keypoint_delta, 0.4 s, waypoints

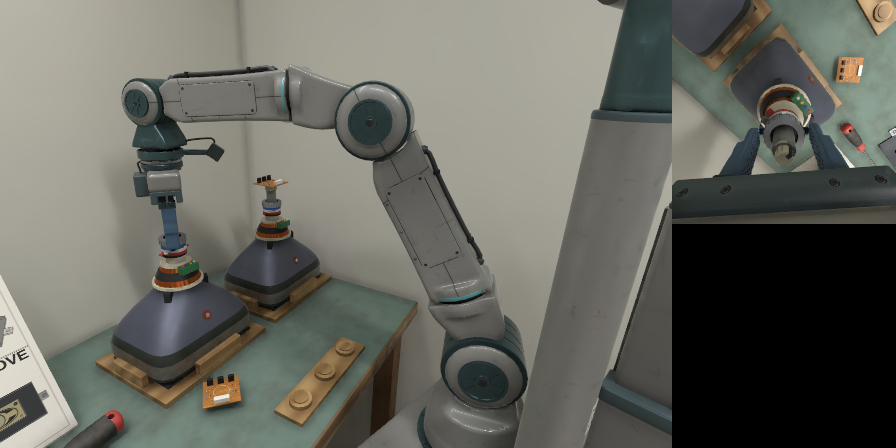R -285 249 627, 0 100 0, 41 0 -91, 56. Camera 1247, 1 33 94, 100 -2 0

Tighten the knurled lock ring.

R501500500457499450542499550
